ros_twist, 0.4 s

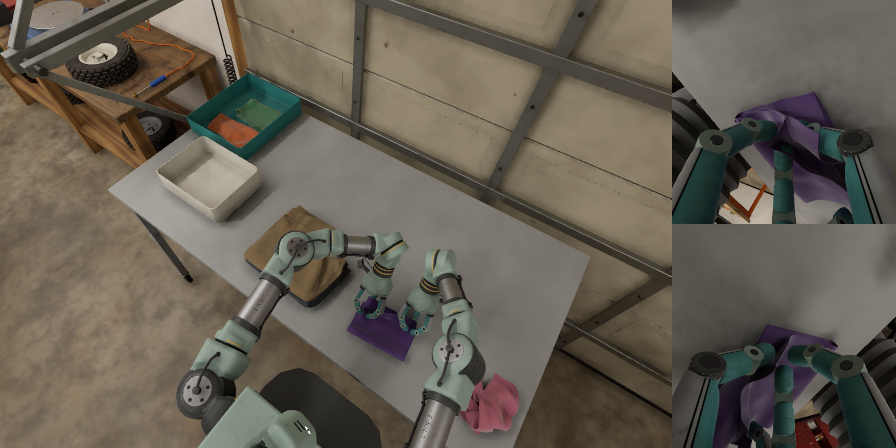R 518 -51 849, -52 -5 -85, -85 -10 52, 13, tips 0 -18 146, 11 6 146, -11 6 146. L 484 84 849, -52 -5 -85, 85 9 -53, 15, tips 0 15 147, 13 -8 146, -13 -8 146. Base. Camera 86 -95 1959, 45 33 -83, 59 -81 0

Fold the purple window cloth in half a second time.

right_twist: {linear: {x: -0.003, y: -0.001, z: 0.007}, angular: {x: 0.00, y: -0.05, z: 0.00}}
right_gripper: {position: 0.030}
right_thumb: {thumb_x: 0.000, thumb_y: 0.000, thumb_z: 0.000}
right_index: {index_x: 0.004, index_y: 0.002, index_z: -0.001}
right_middle: {middle_x: 0.000, middle_y: 0.000, middle_z: 0.000}
left_twist: {linear: {x: 0.005, y: 0.001, z: 0.007}, angular: {x: 0.01, y: -0.05, z: 0.00}}
left_gripper: {position: 0.031}
left_thumb: {thumb_x: 0.000, thumb_y: 0.002, thumb_z: -0.001}
left_index: {index_x: 0.000, index_y: -0.001, index_z: 0.001}
left_middle: {middle_x: -0.001, middle_y: -0.001, middle_z: 0.000}
cmd_vel: {linear: {x: 0.000, y: 0.000}, angular: {z: 0.000}}
